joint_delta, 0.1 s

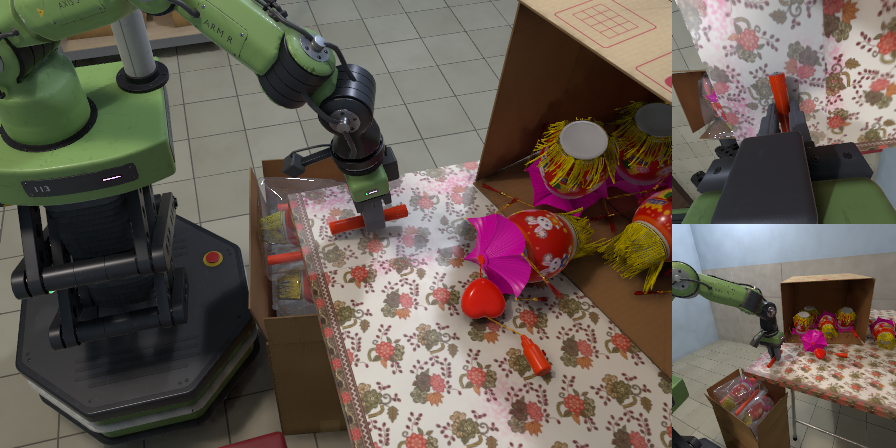R joints -57 57 -12 68 -24 45 -20, 321 460 27, 0 18 -98, 100 0 0, 18. Torso joints 90. Camera 881 268 704, -63 15 -76, 24 97 0

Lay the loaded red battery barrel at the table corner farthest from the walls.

R493530503448513553510491
